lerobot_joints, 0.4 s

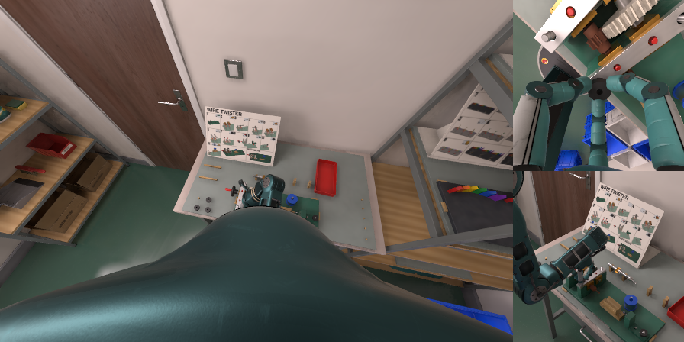R joints 8 -2 108 42 -114 85, 345 33 130, 0 0 -100, 20 -98 0, 21, tips 0 -18 150, 17 10 151, -17 10 151. Torso joints 834. Base. Camera 96 6 912, 50 3 -87, 7 -100 0
{"j1.pos": 7.8, "j2.pos": -2.4, "j3.pos": 107.6, "j4.pos": 41.8, "j5.pos": -113.9, "j6.pos": 85.3, "grip.pos": 14, "thumb_x.pos": 0.0, "thumb_y.pos": -17.8, "thumb_z.pos": 150.4, "index_x.pos": 17.0, "index_y.pos": 9.8, "index_z.pos": 151.0, "middle_x.pos": -16.7, "middle_y.pos": 9.6, "middle_z.pos": 151.2, "t1.pos": 834.0, "forward.pos": 0.0, "left.pos": 0.0, "turn_left.pos": 0.0}

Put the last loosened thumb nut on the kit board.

{"j1.pos": 8.1, "j2.pos": -2.8, "j3.pos": 110.6, "j4.pos": 42.1, "j5.pos": -113.0, "j6.pos": 90.7, "grip.pos": 13, "thumb_x.pos": 0.0, "thumb_y.pos": 8.8, "thumb_z.pos": 133.7, "index_x.pos": -19.0, "index_y.pos": -11.2, "index_z.pos": 121.0, "middle_x.pos": 19.2, "middle_y.pos": -11.3, "middle_z.pos": 121.3, "t1.pos": 834.0, "forward.pos": 0.0, "left.pos": -0.1, "turn_left.pos": 0.0}
